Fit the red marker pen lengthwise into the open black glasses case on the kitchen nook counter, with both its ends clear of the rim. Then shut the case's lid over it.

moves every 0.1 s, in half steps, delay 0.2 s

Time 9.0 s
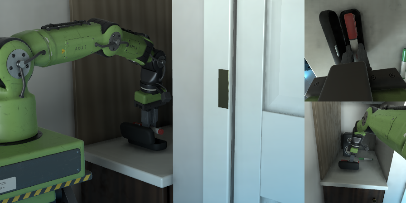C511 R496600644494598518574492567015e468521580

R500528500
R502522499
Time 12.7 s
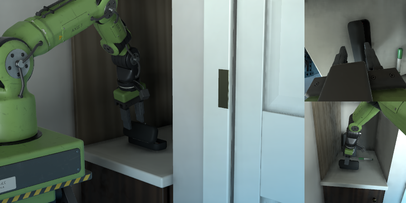C511 R486594642508595531572473564044e465499575

R534490528
R534494528500500500500
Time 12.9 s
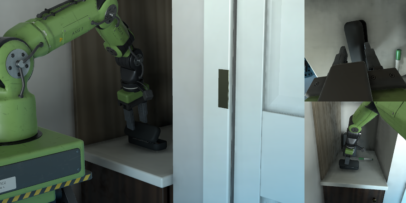C511 R489595646507595530572474564044e465504577

R527508522
R522516518
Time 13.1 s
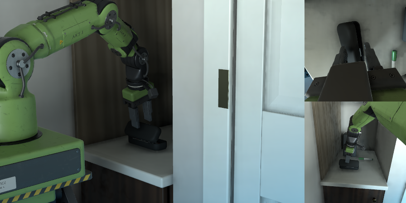C511 R493594649507595530572474564044e465508579

R519518515
R513516512
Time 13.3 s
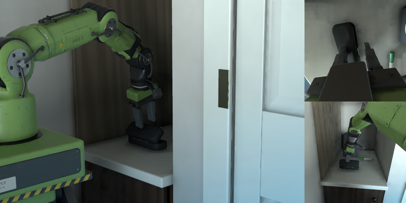C511 R495596651507595530572474565043e465514580

R511514507
R506508502
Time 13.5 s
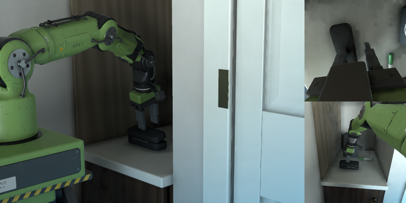C511 R497598652507595530572474565044e464516581

R502502499
hold
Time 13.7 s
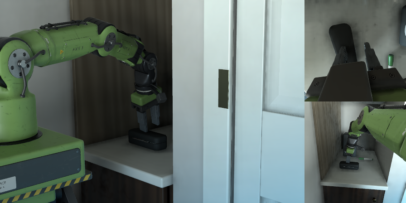C511 R498599653507595530572474565044e464520582

hold
R501488496500500500504
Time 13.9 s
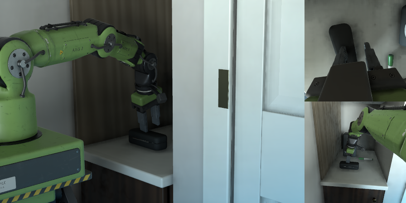C511 R498599653507595530572474564044e464521582

R502470492500500500517
R507448481
R512434466501500498530
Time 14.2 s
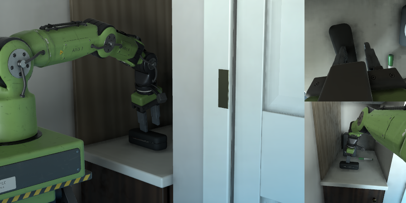C511 R498598653507595530572475565044e464519582

R513430454
R514436448500500500506
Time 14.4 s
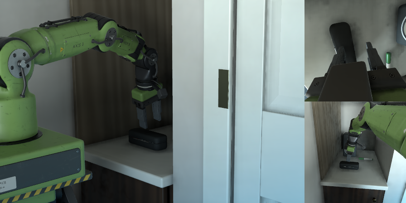C511 R498594652507595530572474564059e465515580

R514452456
R510468470499500502500
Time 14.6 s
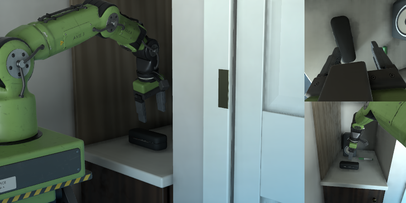C511 R500585646508595530572473564079e468502574

R504484487
hold
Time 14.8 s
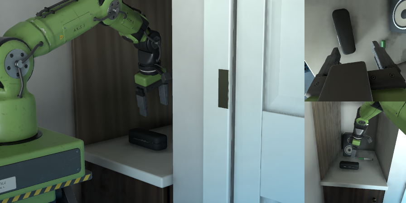C511 R502581642508595530572474564079e469498572

hold
R497496497
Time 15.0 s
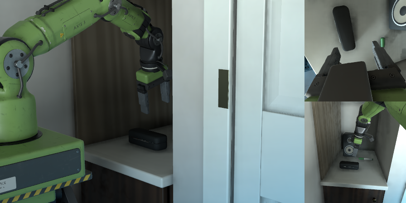C511 R502579641507595530572474564079e469497571

hold
hold
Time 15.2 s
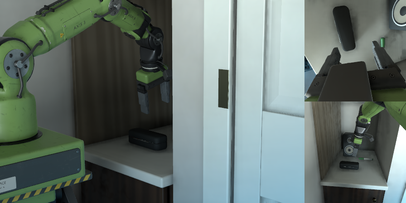C511 R502580641507595530572474564079e469497571

R501498498
hold
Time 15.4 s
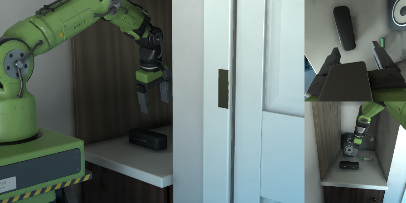C511 R502579641507595530572474564079e469497571

hold
hold
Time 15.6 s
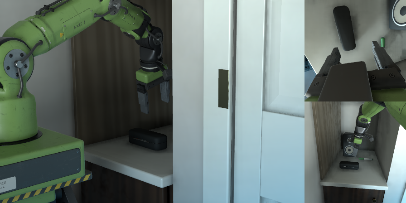C511 R502579641507595530572474564079e469497571

hold
hold
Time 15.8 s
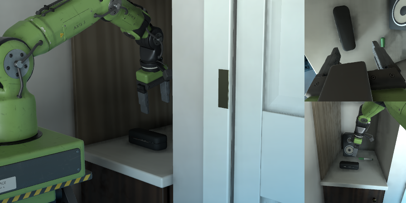C511 R502579641507595530572474564079e469497571

hold
hold
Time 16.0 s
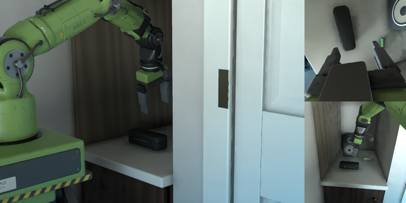C511 R502579641507595530572474564079e469497571

hold
hold
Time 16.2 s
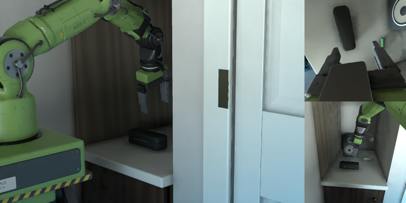C511 R502579641507595530572474564079e469497571

hold
hold
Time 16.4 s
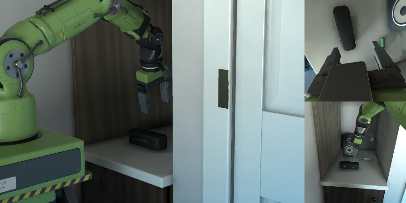C511 R502579641507595530572474564079e469497571

done
